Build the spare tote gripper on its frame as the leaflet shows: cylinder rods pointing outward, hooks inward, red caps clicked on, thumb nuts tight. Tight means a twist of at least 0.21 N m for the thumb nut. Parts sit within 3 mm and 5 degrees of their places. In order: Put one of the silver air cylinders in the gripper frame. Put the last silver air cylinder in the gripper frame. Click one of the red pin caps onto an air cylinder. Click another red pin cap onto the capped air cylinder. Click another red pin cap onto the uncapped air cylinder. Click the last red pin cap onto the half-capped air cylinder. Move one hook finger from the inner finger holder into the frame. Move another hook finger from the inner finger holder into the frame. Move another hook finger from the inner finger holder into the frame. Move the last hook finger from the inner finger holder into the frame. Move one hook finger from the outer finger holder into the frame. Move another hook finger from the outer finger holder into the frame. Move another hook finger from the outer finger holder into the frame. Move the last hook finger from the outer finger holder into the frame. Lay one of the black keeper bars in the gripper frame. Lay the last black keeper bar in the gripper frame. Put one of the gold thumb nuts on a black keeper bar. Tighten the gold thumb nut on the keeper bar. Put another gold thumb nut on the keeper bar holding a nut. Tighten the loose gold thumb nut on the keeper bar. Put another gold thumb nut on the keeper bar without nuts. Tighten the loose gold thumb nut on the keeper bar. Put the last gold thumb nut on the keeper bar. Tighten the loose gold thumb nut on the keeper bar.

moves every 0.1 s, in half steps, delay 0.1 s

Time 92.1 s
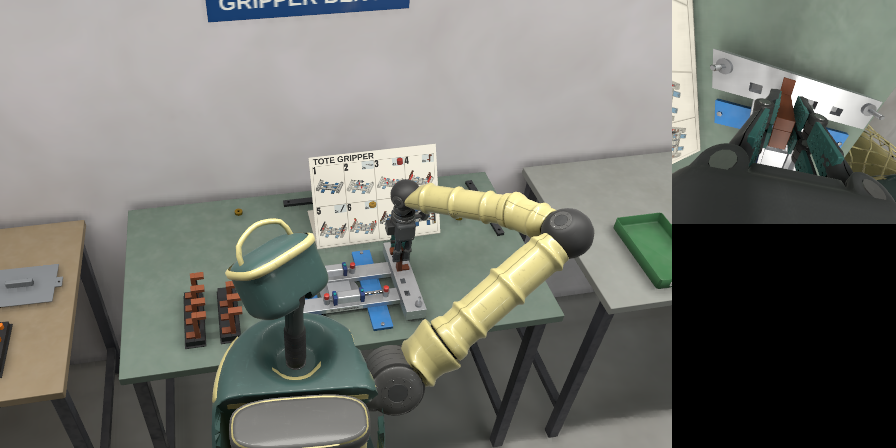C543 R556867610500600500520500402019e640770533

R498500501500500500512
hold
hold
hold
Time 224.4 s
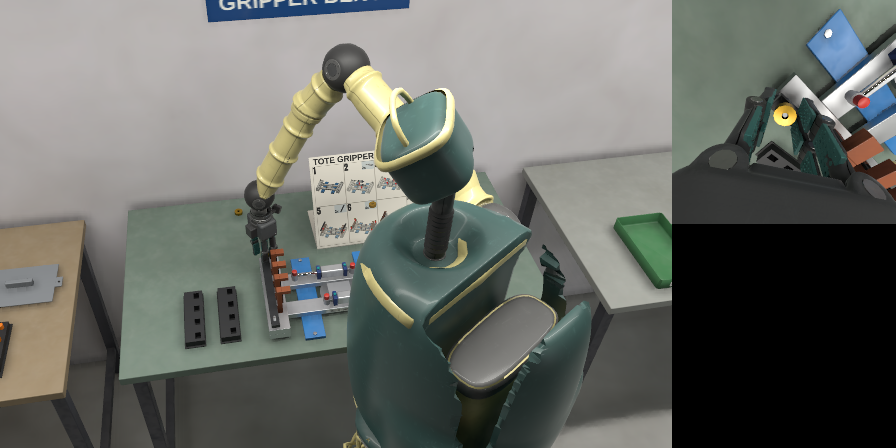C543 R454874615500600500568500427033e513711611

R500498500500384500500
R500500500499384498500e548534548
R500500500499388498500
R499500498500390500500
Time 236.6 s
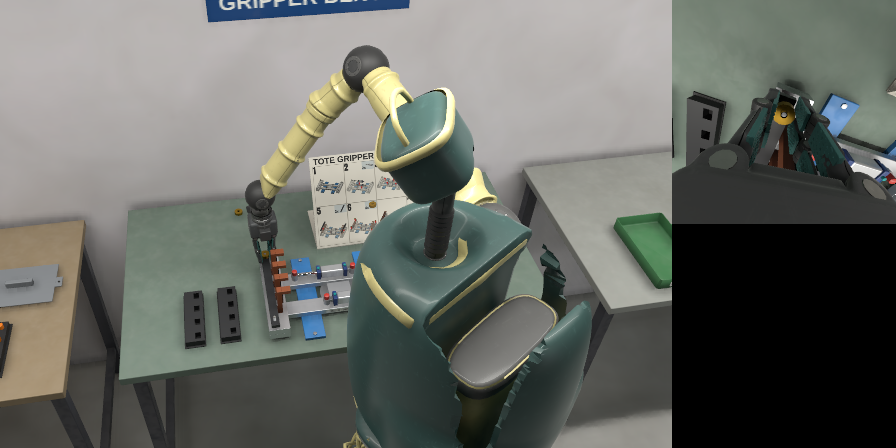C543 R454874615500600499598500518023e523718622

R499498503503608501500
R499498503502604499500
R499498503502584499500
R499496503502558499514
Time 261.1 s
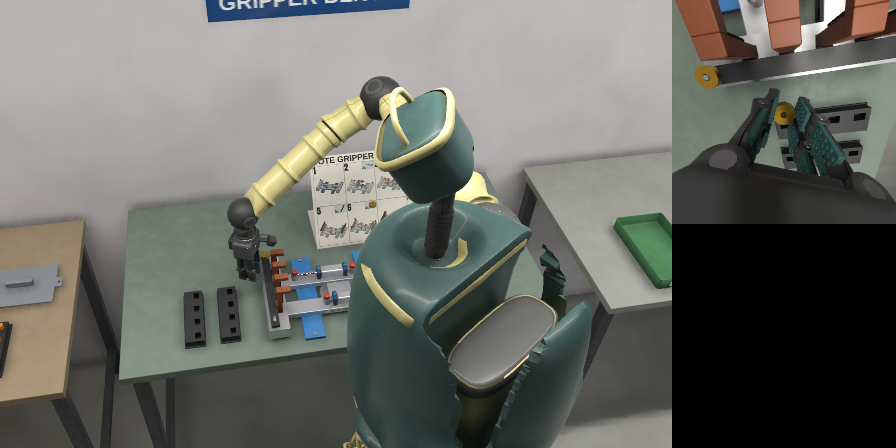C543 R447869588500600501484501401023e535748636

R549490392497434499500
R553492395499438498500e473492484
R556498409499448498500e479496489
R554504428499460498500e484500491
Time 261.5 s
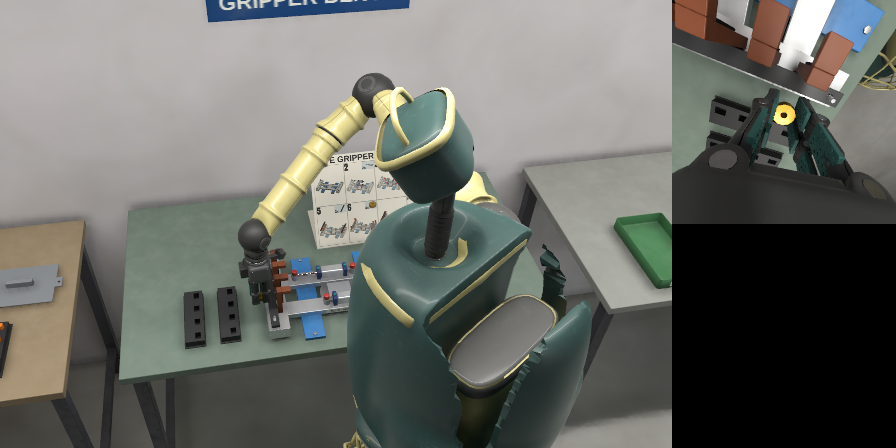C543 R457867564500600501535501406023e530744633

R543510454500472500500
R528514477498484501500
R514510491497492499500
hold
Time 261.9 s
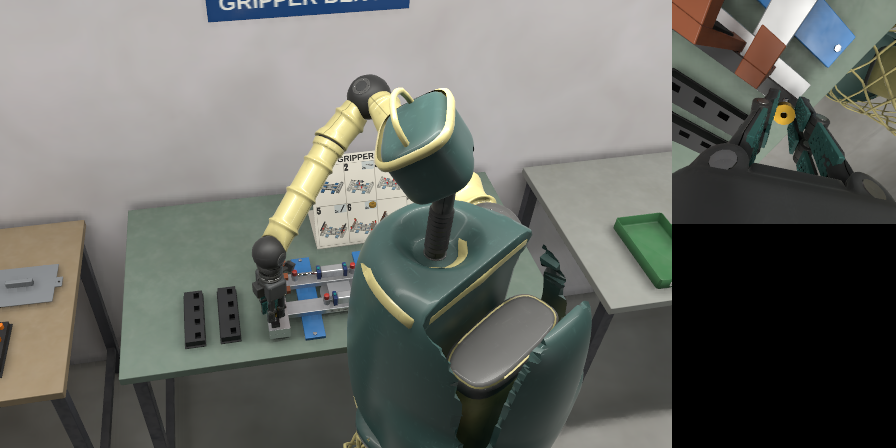C543 R466868553499600500555501417023e528745632

hold
hold
hold
hold
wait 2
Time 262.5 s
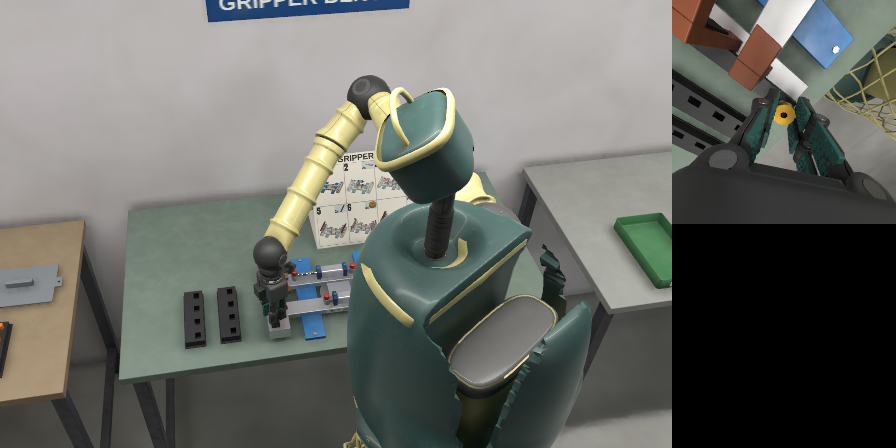C543 R467869553500600500556500417023e528745632

hold
R503500501
hold
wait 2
R499502503
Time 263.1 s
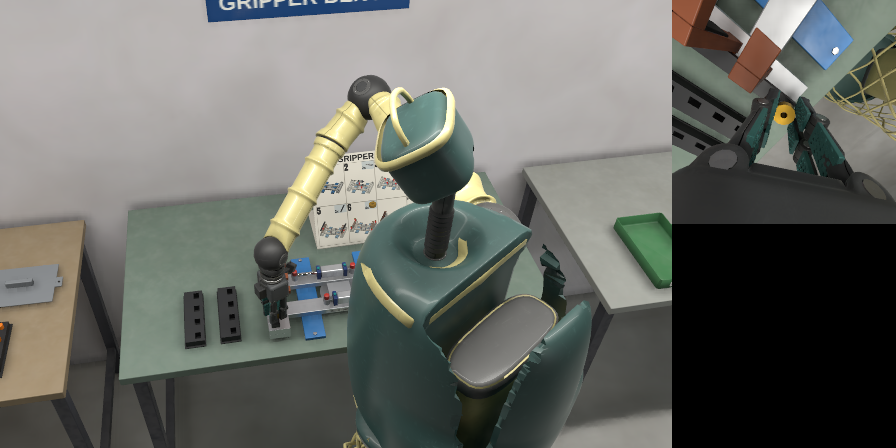C543 R467869553500600500556500417023e528745632

R498508505
R498512505
R498514501
R499516498
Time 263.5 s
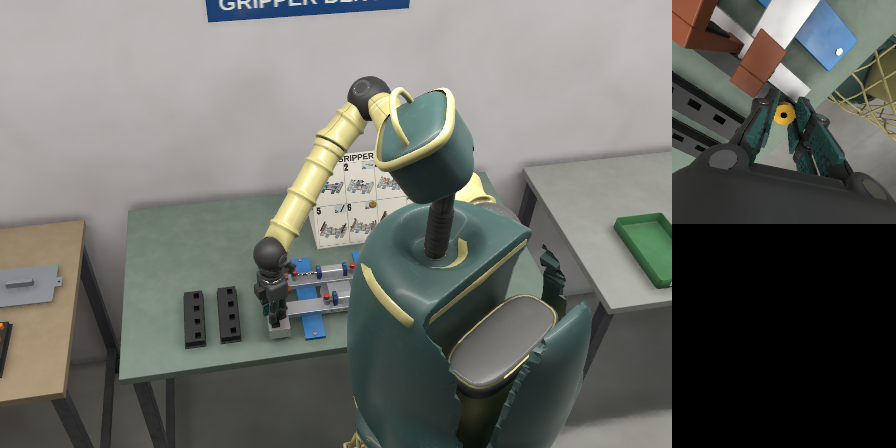C543 R467871554500600500556500417023e528746632

R501516497
R502512499
R500512500
hold
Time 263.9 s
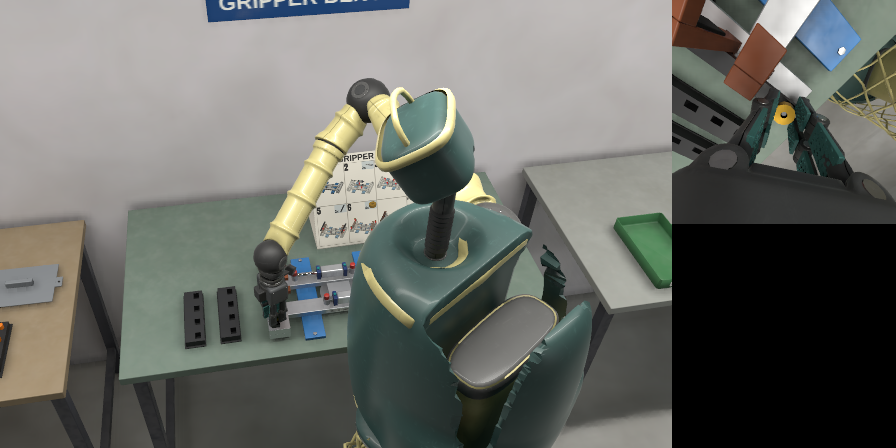C543 R467873554500600500556500417023e527747632

hold
R502506499
R502502499500500500515
R502500499500500500510
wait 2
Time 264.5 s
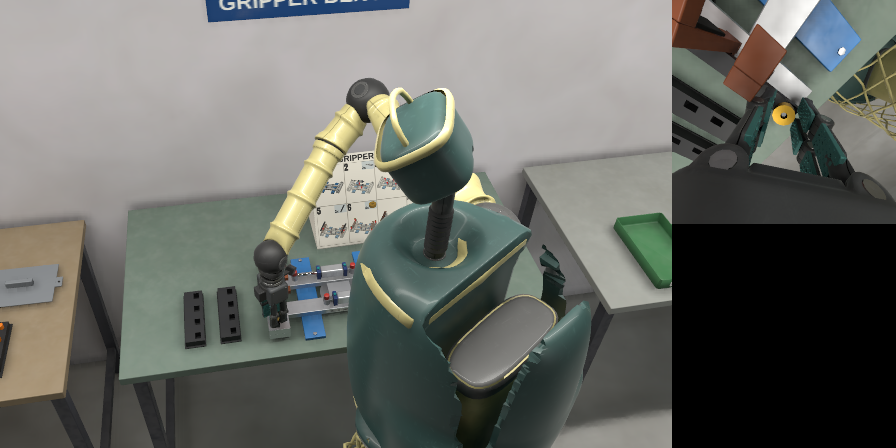C543 R467873554500600500556500417037e527747632

hold
hold
R500500500500500500482
hold
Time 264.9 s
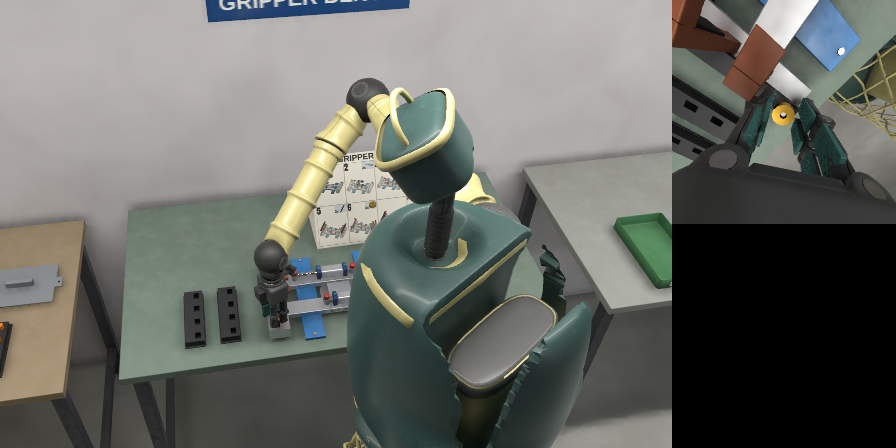C543 R467873554500600500556500417029e527747632

hold
hold
R500500500502500499491
hold
hold
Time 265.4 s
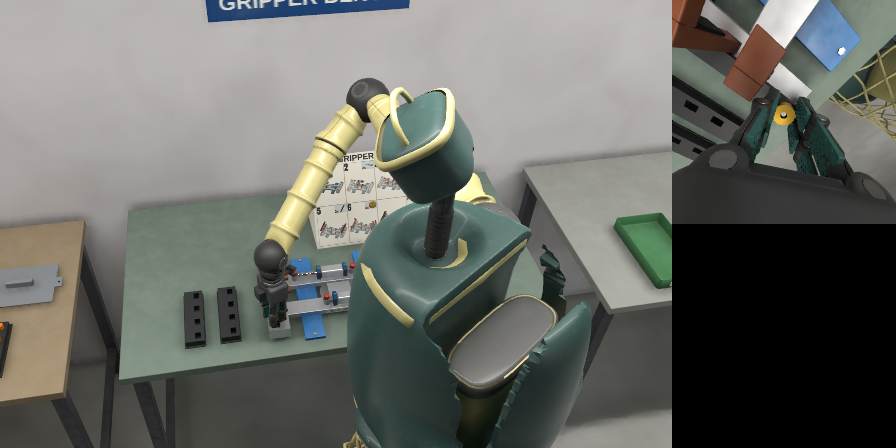C543 R467873554500600500556500417023e527747632

R500502500500544500500e509518507
R500504500501588502500
R500504500501602502500e515532511
R500504500500604500500
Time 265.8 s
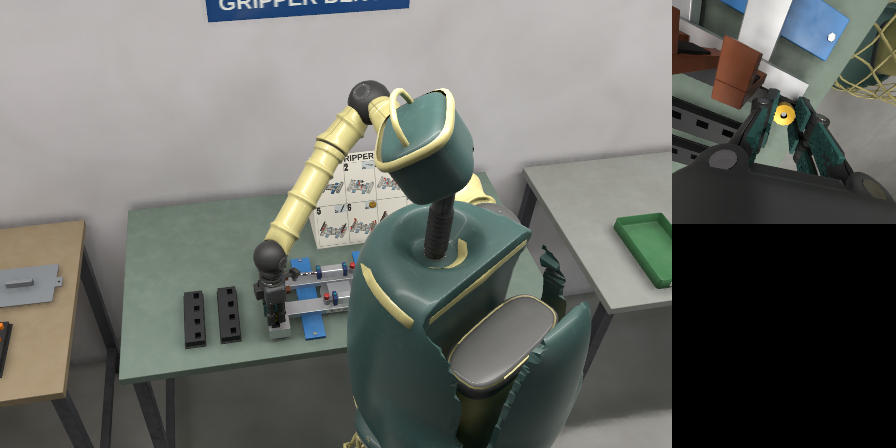C543 R467873554500600500527500404023e528750633

R500504500500606500500e518534513
R500504500501604502500
R500504500501604502500e516538509
R500504500499606503500
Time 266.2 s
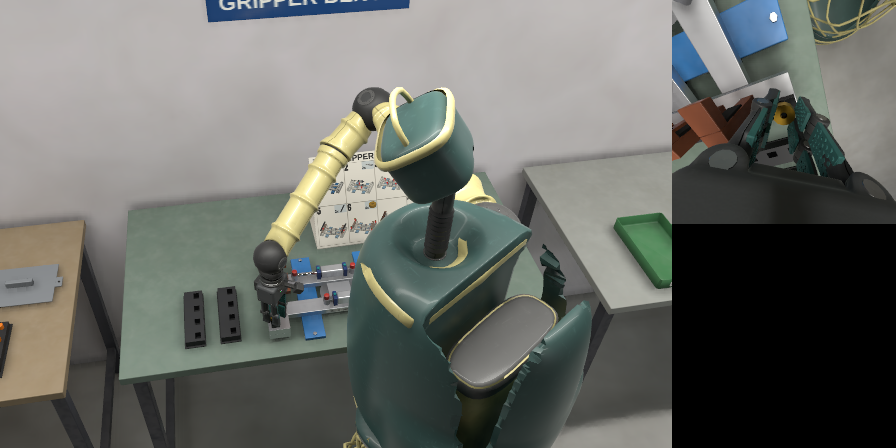C543 R467873554500600500450500413023e532756635

R500504500498604501500
R500504500498604501500e518536508
R500504500501606502500
R500504500501606502500e517540506
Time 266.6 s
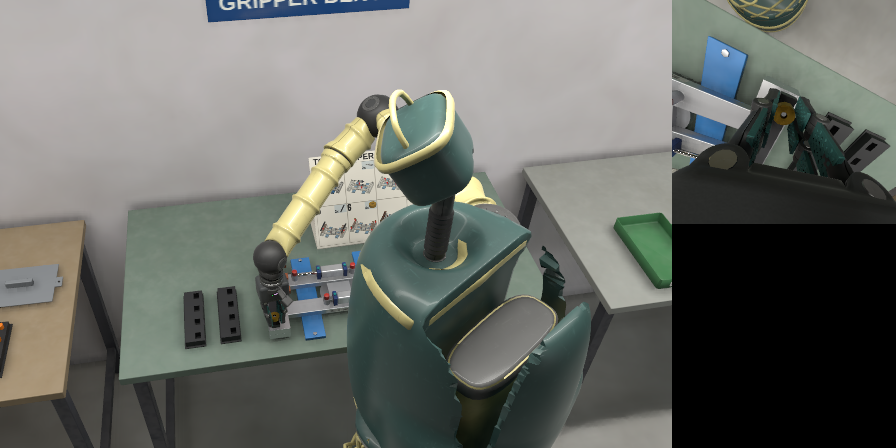C543 R467873554500600500403500475023e535764637

R502504499499606503500
R502504499499606503500e521544505
R501504497498604501500
R501504497500606500500
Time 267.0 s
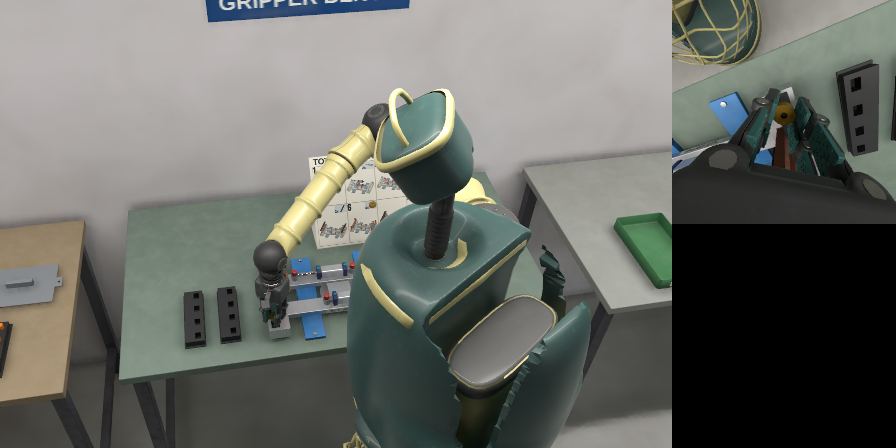C543 R467873554500600500414500551023e539772638

R501504497501606502500e515542501
R501504497499604503500
R501504497499604503500e520542501
R501504497500604500500
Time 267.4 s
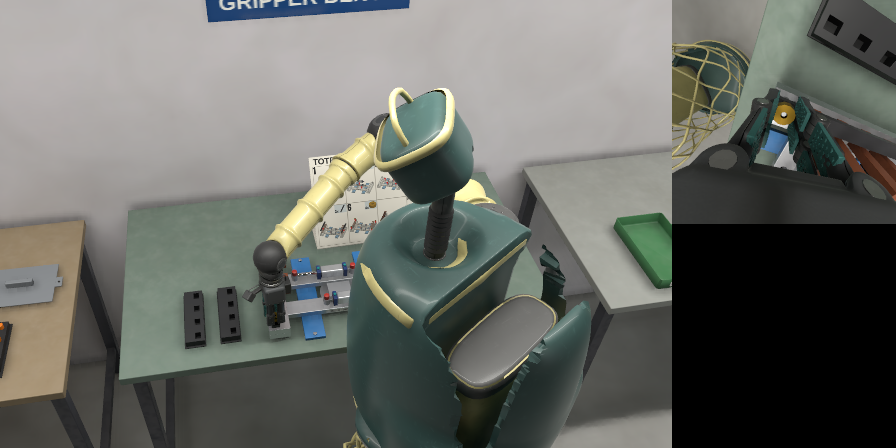C543 R467873554500600500477500597023e543779639

R501504497500606500500e516544498
R500504496498606501500
R500504496498606501500e518544497
R500504496501606502500
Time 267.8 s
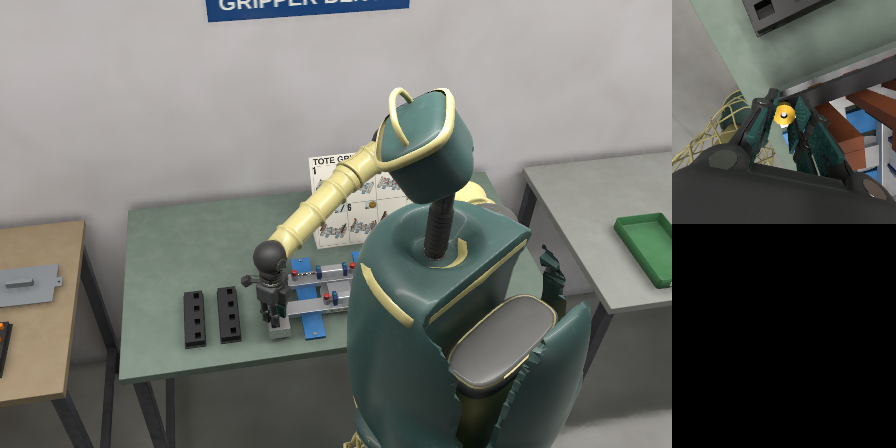C543 R467873554500600500553500585023e546788639

R500504496499604503500e519546495
R500504496498604501500
R500504496498602501500e518548491
R500504496498586501500
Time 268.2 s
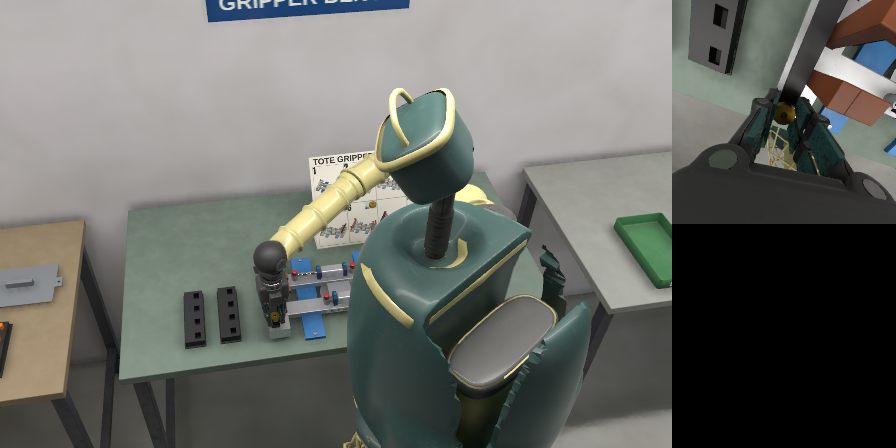C543 R467873554500600501598500521023e549796638

R500504496498560501515
R500504496498534501510
hold
R499500498
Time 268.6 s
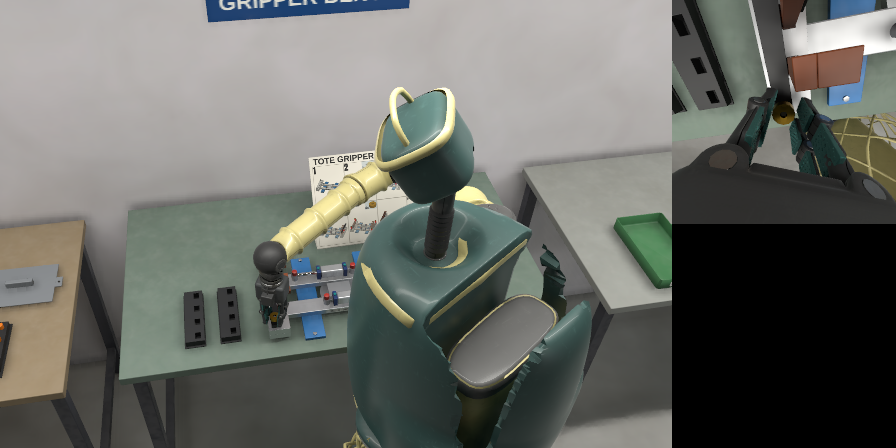C543 R467874554500600500597500474035e552802637

hold
R499498498500468500500
R500496500500424500500e489470506
R500496500500400500500
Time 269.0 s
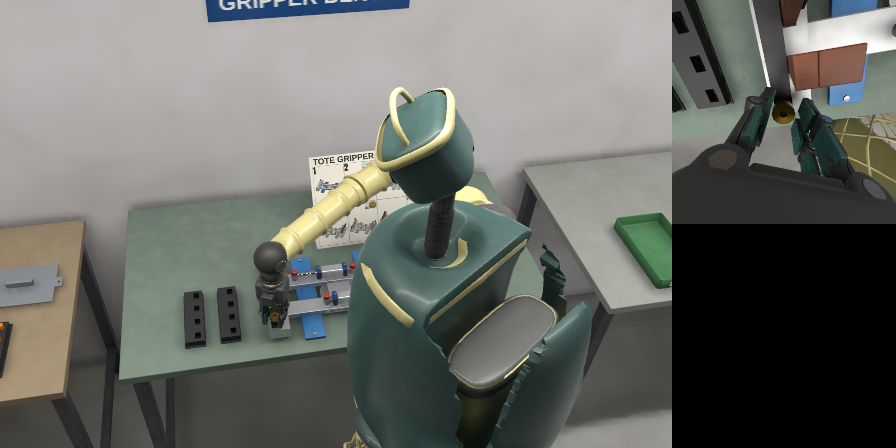C543 R467874554500600500598500482033e551801637

R500498500500394500500
R500500500502394499500e483460506
R500500500500396500500
R500498500500394500500e486462503
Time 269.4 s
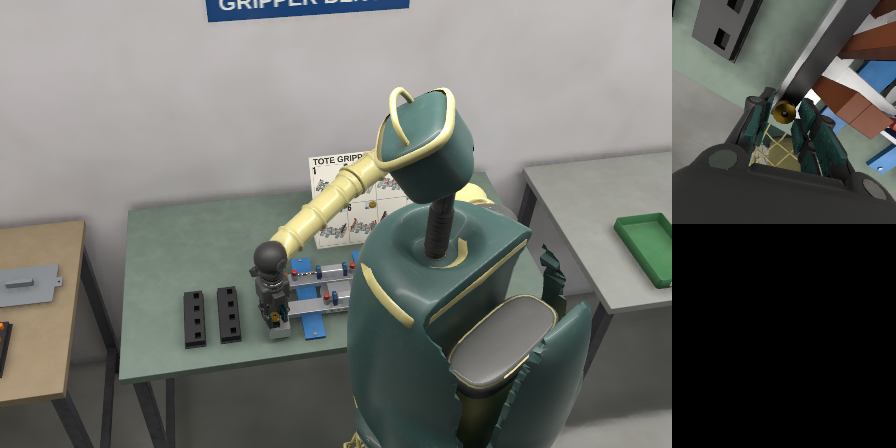C543 R467873554500600500582500557033e548792638

R498498501500394500500
R500500500499394498500e483464500
R500500500501396497500
R500498500500394500500e485464499
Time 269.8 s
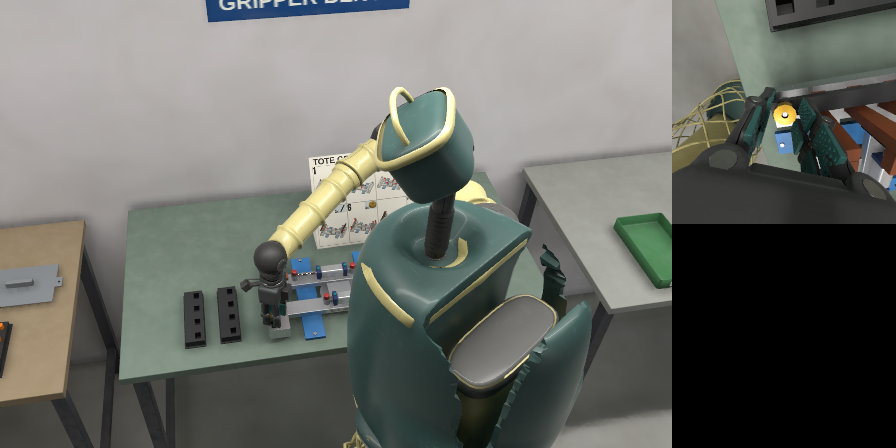C543 R467873554500600500515500599033e544784639

R500498500500394500500
R500500500500398500500e484466497
R500500500499400498500
R500500500499398498500e486470497
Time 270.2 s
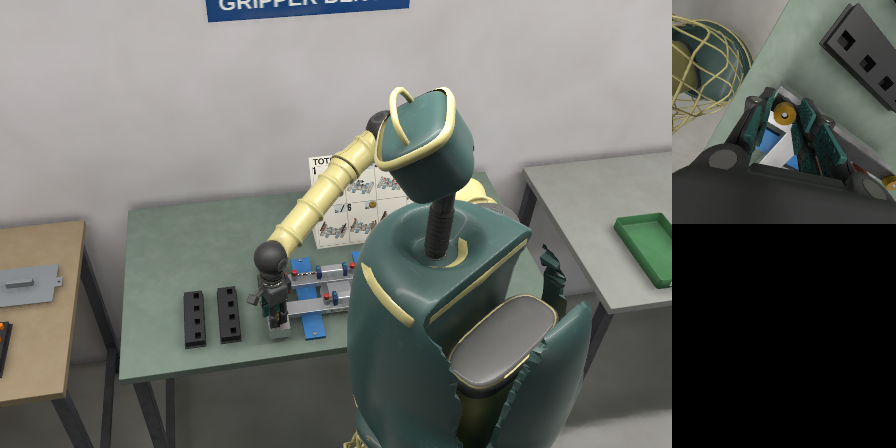C543 R467873554499600500440499580033e541775639

R498498501500398500500
R502500499502400499500
R500498500502400499500e483468494
R500498500499398498500
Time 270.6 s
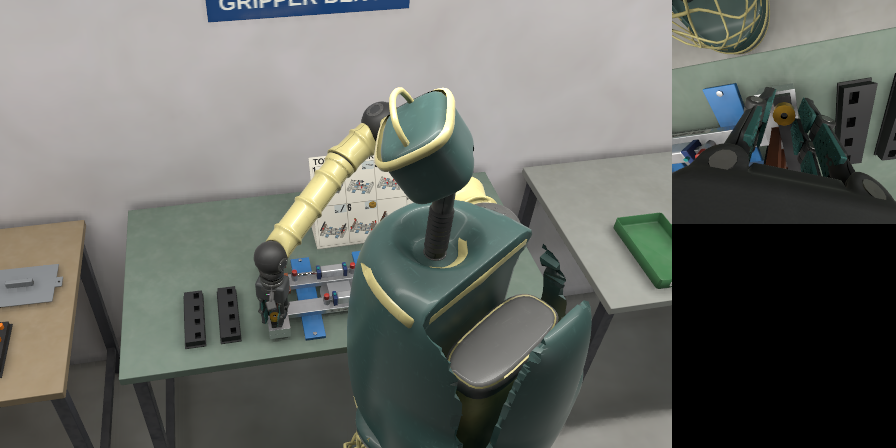C543 R467873554500600500401499516033e537767638

R500500500499398498500e483466496
R500498500500400500500e484470491
R499500498500398500500
R500500500501400497500e481470490
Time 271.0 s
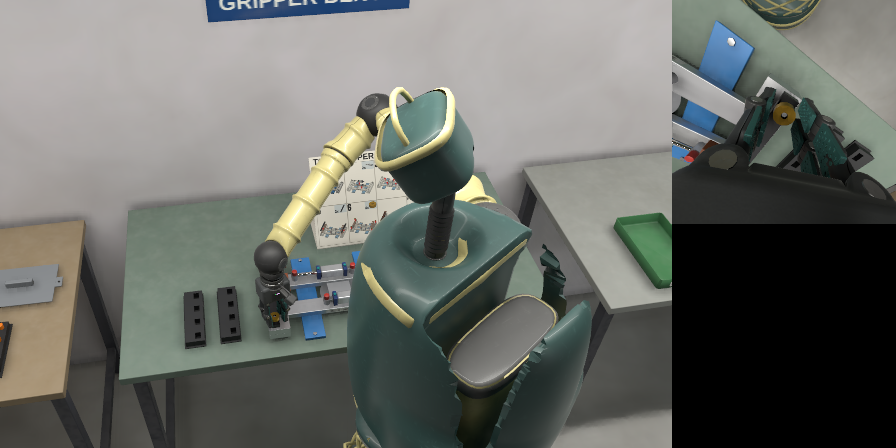C543 R467873554500600500419500442033e534761636

R500498500501400497500
R500498500500398500500e486470490
R500498500500400500500
R500500500499400498500e486472490
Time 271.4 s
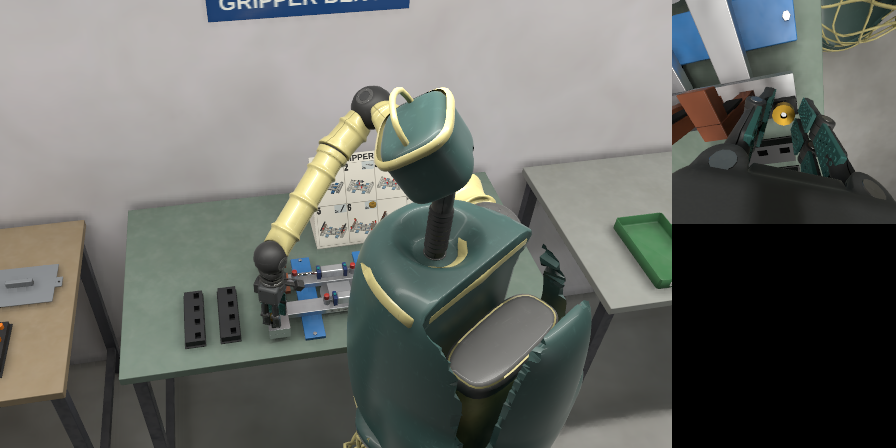C543 R467873554500600500483500401033e530754634

R500500500502416499500
R499500498500440500482e491488493
R500500500500466500500
R501498502500486500500
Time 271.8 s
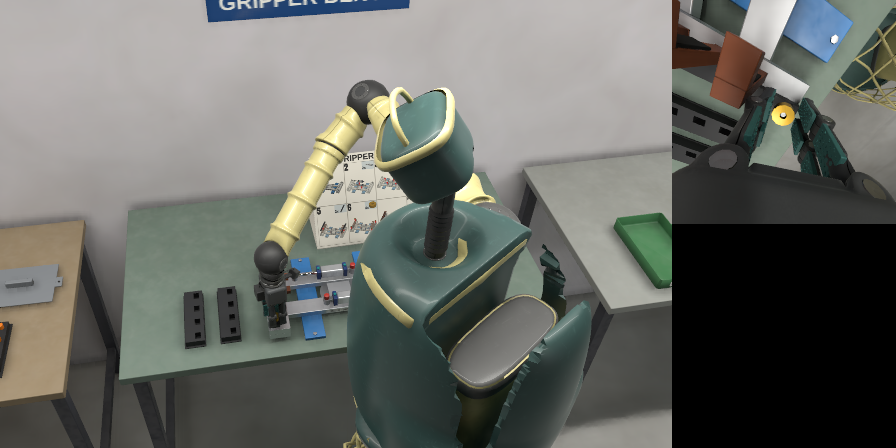C543 R467873554500600500544500410031e527749632

hold
hold
hold
R500498500500546500500
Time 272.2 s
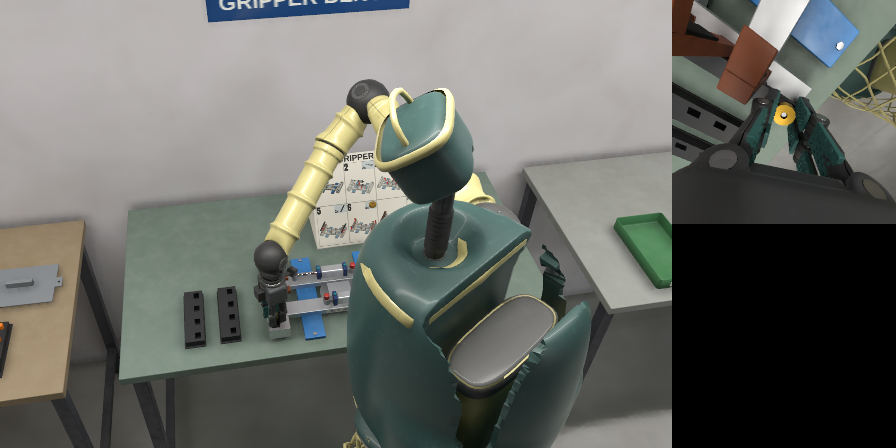C543 R467873554500600500550500413023e527748632

R500498500500588500500e512524508
R502498499500602500500
R502498499500604500500e517534511
R502498499500604500500
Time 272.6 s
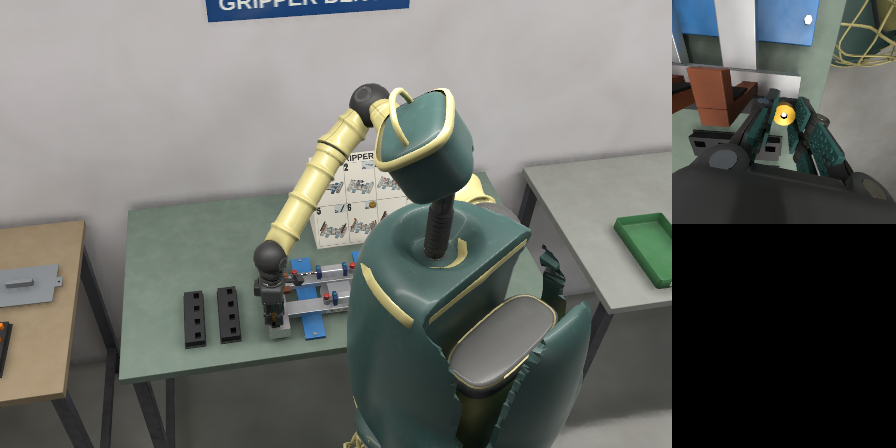C543 R467873554500600500489500401023e529752634

R502498499501602502500e516534509
R502498499501602502500
R502498499499602503500
R501498497498602501500e518532508
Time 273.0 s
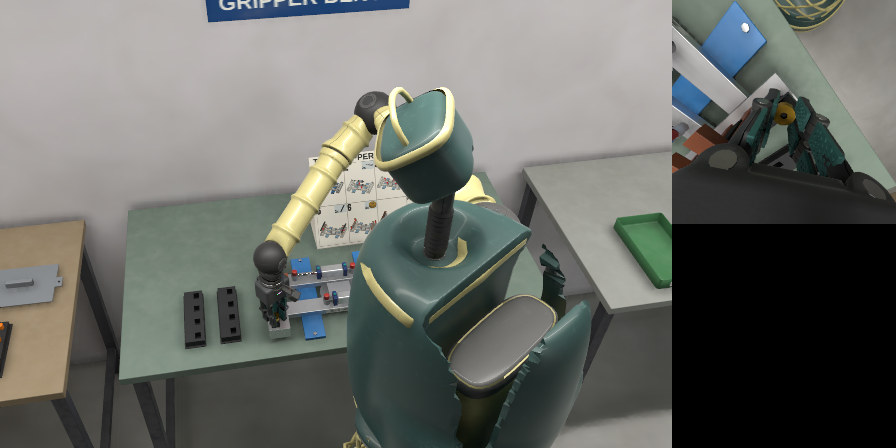C543 R467873554500600500422500437022e533759636

R501498497498602501500
R501498497499600503500e520538508
R501498497501602502500
R501498497499602503500
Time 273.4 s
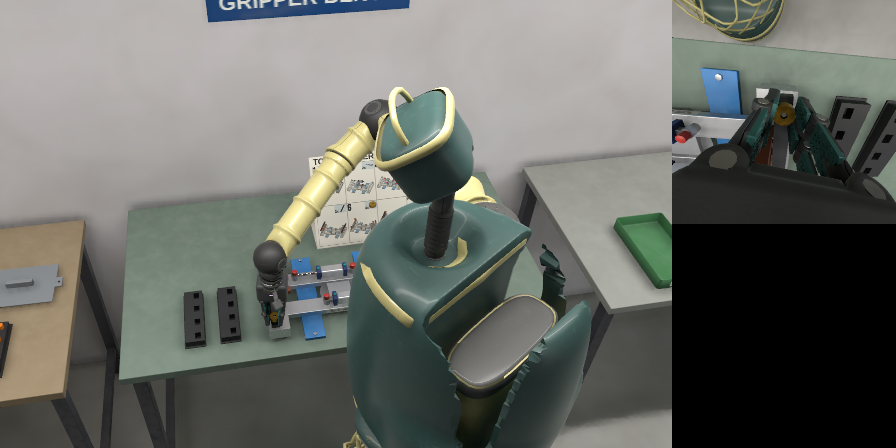C543 R467873554500600500400500510022e536767637

R501498497499602503500e522536507
R501498497501602502500
R501498497501604502500e518538504
R501498497501604502500
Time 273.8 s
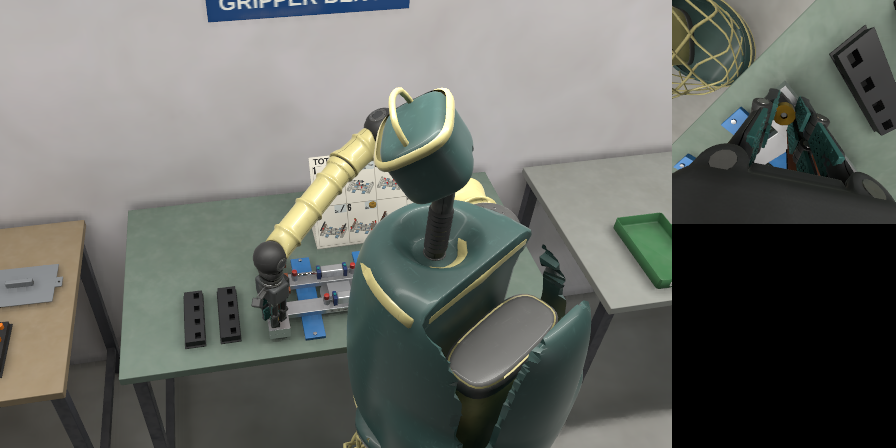C543 R467873554500600500436500577022e540774638

R501498497501602502500
R501498497501602502500e520540503
R501498497501602502500
R501498497501602502500
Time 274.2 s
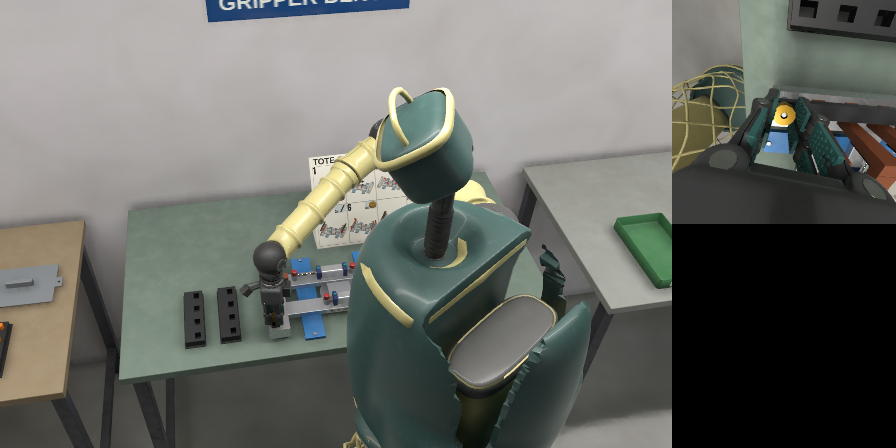C543 R467874554500600500510500600022e544782639

R500498496501602502500e516540498
R500498496501604502500
R500498496499602503500
R500498496498602501500e518540496
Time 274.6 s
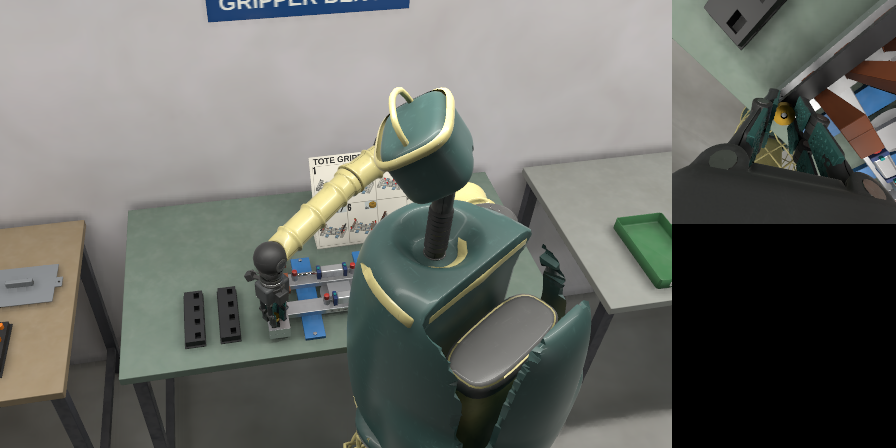C543 R467874554500600501577500564022e547791638

R500498496498602501500
R500498496499602503500e517540494
R500498496499584503500
R500498496499558503515
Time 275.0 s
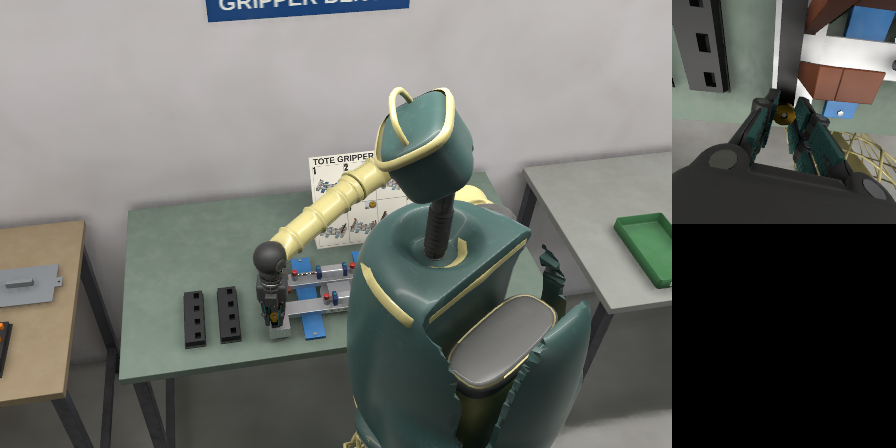C543 R467874554500600500600500493022e550799637

R500498496500532500510
hold
hold
hold
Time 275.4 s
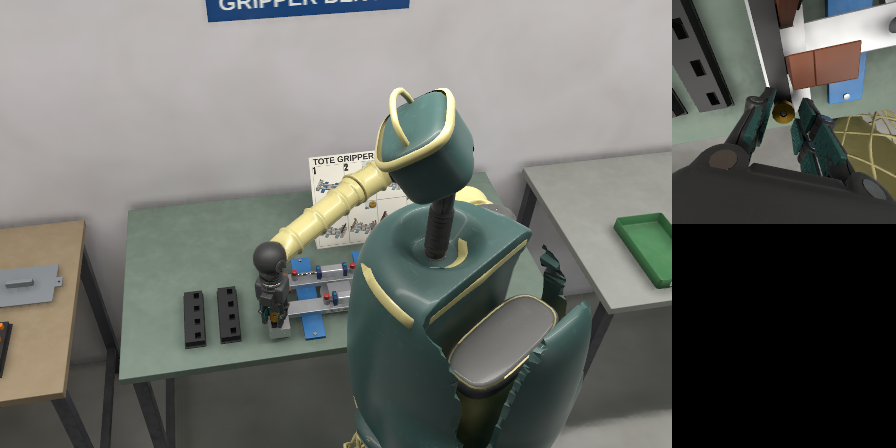C543 R467873554501600500596500473033e551802637

R499500498498468501500e501496502
R499500498500424500500
R500500500500400500500
R498498501500396500500e488462507
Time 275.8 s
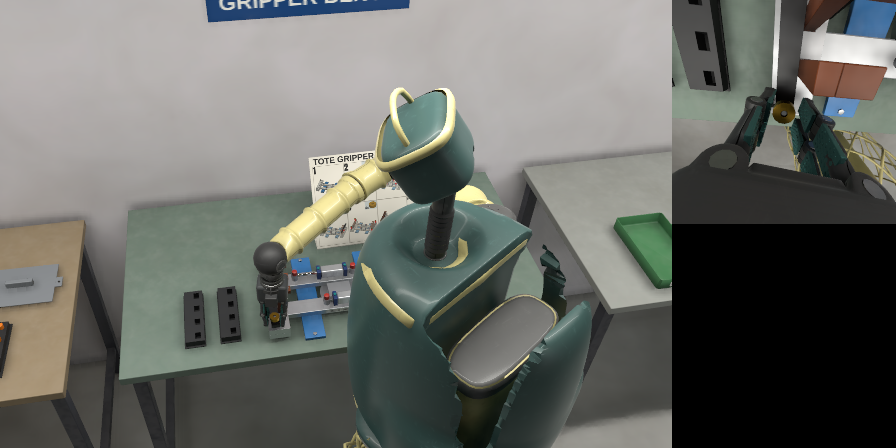C543 R467874554500600500600500510033e550799637

R500498500500394500500
R502500499500392500500
R500498500500394500500e484460504
R498498501500394500500
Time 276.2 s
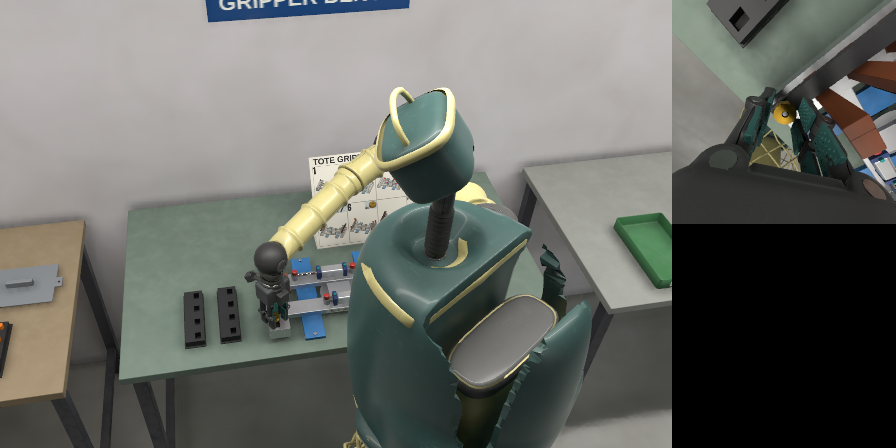C543 R467874554500600500562500579033e547790638

R500500500499394498500e485466501
R500498500501394497500
R500498500500396500500
R500500500500394500500e487464500
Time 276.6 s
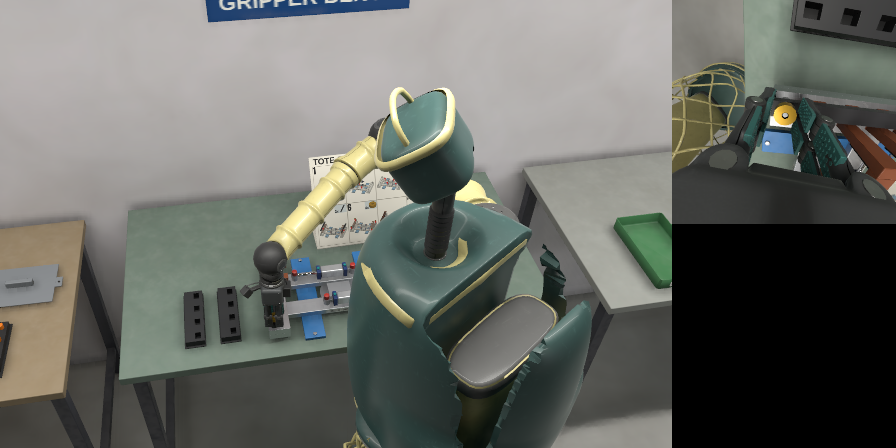C543 R467873554500600500485500599033e543782639

R500500500500396500500
R500498500499396498500e484466497
R500498500501396497500
R500500500502398499500e483468496
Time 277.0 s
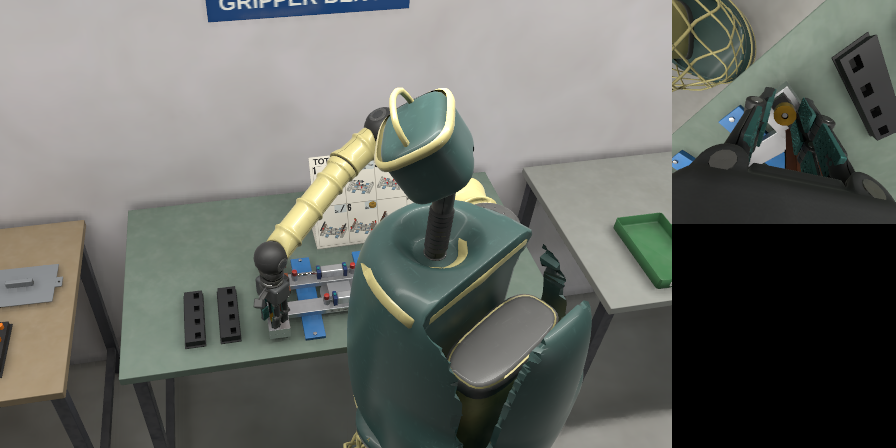C543 R467874554500600500419500558033e540773638

R500498500500400500500
R500500500499400498500
R500498500499398498500e485466495
R500500500500398500500
